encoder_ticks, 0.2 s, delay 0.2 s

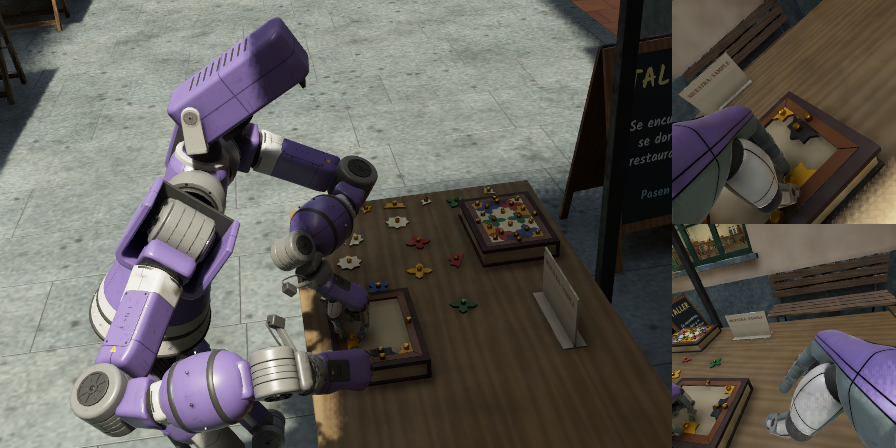R joints 162 125 -128 116 -70 70 -172, 336 -346 212, -5 71 -70, 100 6 0, 15, tips 15 26 124, 15 68 125, 6 44 74, -10 40 66. L joints 86 10 -101 126 26 -105 107, 323 -74 66, 0 0 -100, -100 9 0, 7, tips 16 -31 124, 15 -63 126, 7 -43 69, -10 -42 60. Torso joints 471. Base. Camera 438 -1413 1135, -8 85 -51, 100 4 -9
3896,3472,588,3369,1256,2846,96,15,15,26,124,15,68,125,6,44,74,-10,40,66,3030,2161,895,3478,2345,853,3266,7,16,-31,124,15,-63,126,7,-43,69,-10,-42,60,471,0,0,2048

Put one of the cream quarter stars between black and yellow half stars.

3896,3472,588,3369,1256,2846,96,14,15,26,124,15,68,125,6,44,74,-10,40,65,3033,2160,902,3483,2352,846,3264,8,15,-30,124,15,-63,126,6,-43,71,-10,-40,66,471,0,0,2048
